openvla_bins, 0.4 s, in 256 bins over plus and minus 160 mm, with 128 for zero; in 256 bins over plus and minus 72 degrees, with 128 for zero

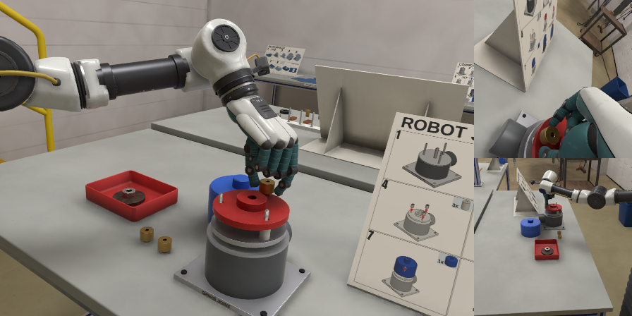R 48 40 605, -8 94 33, 80 26 -54, 17, tips 14 25 124, 15 69 125, 7 44 66, -10 41 58, -22 40 53. Base. Camera 387, 8 -94 -33

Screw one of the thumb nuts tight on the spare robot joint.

128 128 128 129 117 124 47 129 128 128 128 128 128 128 127 132 128 127 132 129 127 131 128 128 128
